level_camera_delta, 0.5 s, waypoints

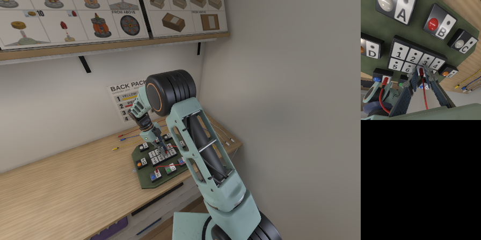R -97 614 410, 39 91 -15, 35 1 94, 21. Head 2 42. Camera 683, 0 67 74, 100 0 0

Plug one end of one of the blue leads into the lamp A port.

R492465504500499502500 E500499
